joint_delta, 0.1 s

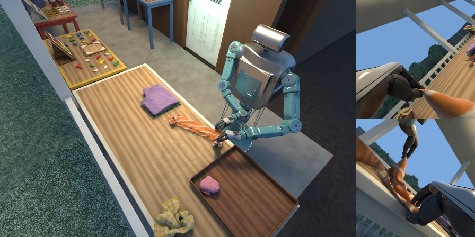R joints 40 -13 -93 62 -47 -93 105, 475 86 810, 70 -15 -70, 68 -14 72, 26, tips 15 27 125, 21 67 126, 4 69 125. L joints 37 43 -38 91 52 -9 -2, 635 207 947, 63 -34 -70, -61 33 -72, 0, tips 12 -38 125, 21 -48 125, 9 -50 127. Torso joints 309. Base. Camera 1283 555 1970, -41 -49 -77, -80 60 4

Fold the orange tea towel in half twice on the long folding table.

R496501498508497493496490t500505500i500493500m500495500 L500500500500500500500501t506470486i497516493m496513493
